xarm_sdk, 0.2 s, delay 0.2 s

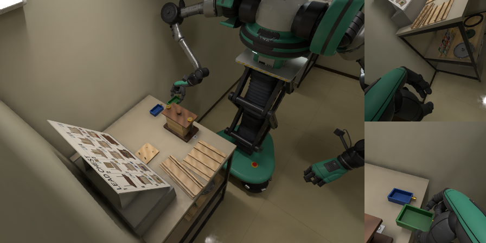R 333 -333 872, 47 -2 -88, -2 -100 1, 24, tips 15 20 124, 15 73 125, 6 45 63, -10 43 56, -22 42 51. L 306 409 845, 0 0 -100, -80 60 0, 13, tips 15 -33 124, 24 -61 125, 7 -61 125, -10 -40 66, -21 -39 60. Base. Camera 862 297 1672, -41 -48 -78, -67 74 -9
right.set_servo_cartesian([332.8, -332.5, 871.9, 179.6, -28.0, -1.2])
right.set_gripper_position(212)
right.move_thumb(14.9, 20.1, 124.1)
right.move_index(15.2, 73.3, 125.1)
right.move_middle(6.3, 44.8, 62.7)
right.move_ring(-10.4, 43.1, 55.8)
right.move_little(-21.9, 42.1, 50.7)
left.set_servo_cartesian([305.8, 408.7, 844.8, -179.8, 0.1, -127.2])
left.set_gripper_position(117)
left.move_thumb(14.7, -32.6, 124.2)
left.move_index(23.8, -60.7, 125.0)
left.move_middle(6.5, -60.9, 124.9)
left.move_ring(-9.7, -40.2, 66.0)
left.move_little(-21.3, -39.5, 59.7)
base.move(0.0, 0.0, 0.0)

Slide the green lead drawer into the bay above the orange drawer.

right.set_servo_cartesian([322.0, -276.0, 873.4, 180.2, -28.8, 4.0])
right.set_gripper_position(76)
right.move_thumb(17.9, 43.1, 118.1)
right.move_index(17.3, 50.6, 119.2)
right.move_middle(6.3, 44.8, 62.6)
right.move_ring(-10.1, 42.6, 55.9)
right.move_little(-21.5, 42.1, 50.8)
left.move_thumb(14.7, -32.6, 123.9)
left.move_index(24.4, -61.4, 125.3)
left.move_ring(-9.7, -40.3, 66.0)
left.move_little(-21.2, -39.4, 59.7)
base.move(0.0, 0.1, 0.0)
